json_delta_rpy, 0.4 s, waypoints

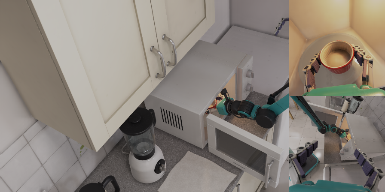R 242 -408 341, 71 39 -59, 53 -85 8, 116. L 630 -417 38, 57 -71 -40, -78 -63 0, 86. Camera 906 881 1471, 1 -71 -70, -98 15 -16

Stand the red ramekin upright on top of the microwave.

{"right": {"position": {"x": -0.3, "y": 0.1, "z": 0.1}, "rotation": {"roll": -0.1, "pitch": -0.1, "yaw": 0.0}}, "left": {"position": {"x": -65.0, "y": 70.1, "z": 23.1}, "rotation": {"roll": 2.9, "pitch": 1.8, "yaw": -1.9}, "grip": 0.67}}
